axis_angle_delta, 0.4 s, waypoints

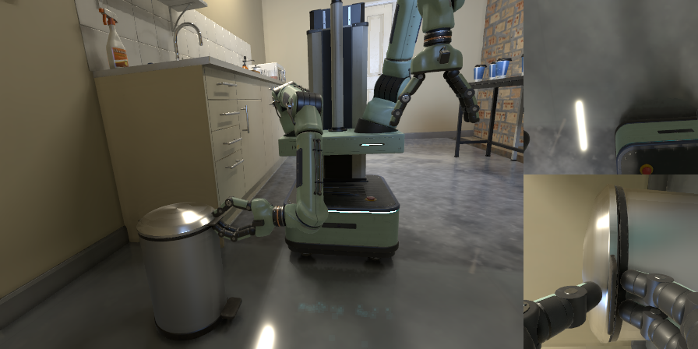R 647 -356 355, 0 -100 -9, 0 9 -100, 15, tips 0 -20 177, 15 18 178, -15 18 178. L 541 242 624, 0 0 -100, 0 -100 0, 152, tips 0 92 177, 15 -91 178, -15 -91 178. Camera 1388 -3 686, -94 -26 -24, -25 97 -7

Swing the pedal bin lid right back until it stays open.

right position: 0.0 0.0 1.4; rotation: 0.98 0.19 0.00 1.4; gripper: 1.6; thumb: 0.0 0.0 0.0; index: 0.0 0.0 0.0; middle: 0.0 0.0 0.0
